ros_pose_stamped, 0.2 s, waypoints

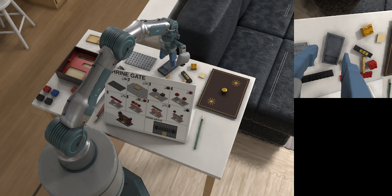R 581 -388 67, -7 -8 -99, -69 -71 11, 67. Base. Camera -528 -422 1376, 56 10 -82, 7 -100 -7
pose: {position: {x: 0.5809, y: -0.3877, z: 0.0668}, orientation: {x: 0.925, y: -0.375, z: -0.015, w: 0.052}}
gripper: {position: 0.0670}
base: {forward: 0.0000, left: 0.0000, turn_left: 0.000}

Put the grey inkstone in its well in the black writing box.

pose: {position: {x: 0.5809, y: -0.3881, z: 0.0646}, orientation: {x: 0.925, y: -0.375, z: -0.015, w: 0.052}}
base: {forward: 0.0000, left: -0.0001, turn_left: 0.000}
